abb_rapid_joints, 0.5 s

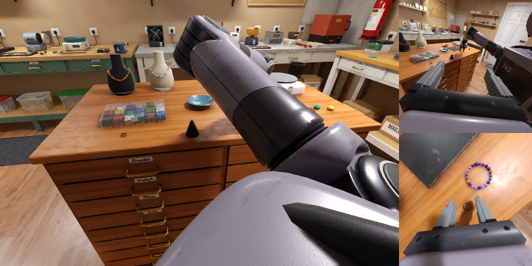R joints 113 17 104 85 76 49 -23, 321 -721 41, 10 -41 -90, -98 -22 -1, 46. L joints 55 27 -12 97 -59 84 -37, 423 117 272, -15 -99 -7, -99 16 -2, 94. Torso joints 305. Camera 111 -72 369, 49 -68 -55, -81 -59 0
T_ROB_R: MoveAbsJ [113.2,17.2,104.4,85.2,75.7,48.5,-23.3], vmax, fine, tool0;
T_ROB_R: g_MoveTo 45.8;
T_ROB_L: MoveAbsJ [54.6,27.3,-12.3,96.8,-58.5,84.4,-37.1], vmax, fine, tool0;
T_ROB_L: g_MoveTo 94.0;
Set_torso [305.2];

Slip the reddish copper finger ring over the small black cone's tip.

T_ROB_R: MoveAbsJ [111.2,18.1,107.3,85.6,78.2,45.7,-24.9], vmax, fine, tool0;
